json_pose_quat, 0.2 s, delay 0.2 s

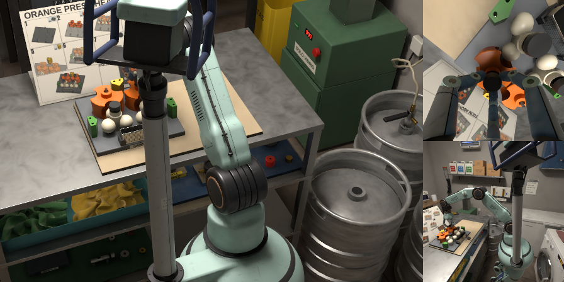R 582 49 123, 0 0 -100, -27 96 0, 30, tips 0 -24 146, 19 10 146, -21 11 146. Base. Camera -1016 544 1444, 66 -31 -69, -39 -92 4
{"arm": {"position": [0.582, 0.049, 0.123], "rotation": [0.000, 0.138, -0.990, 0.001], "gripper": 0.030, "thumb": [0.000, -0.024, 0.146], "index": [0.019, 0.010, 0.146], "middle": [-0.021, 0.011, 0.146]}, "base": [0.000, 0.000, 0.000]}

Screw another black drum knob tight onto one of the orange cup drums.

{"arm": {"position": [0.581, 0.047, 0.122], "rotation": [-0.001, -0.281, -0.960, 0.001], "gripper": 0.015, "thumb": [0.000, -0.013, 0.142], "index": [0.009, 0.003, 0.141], "middle": [-0.010, 0.002, 0.141]}}
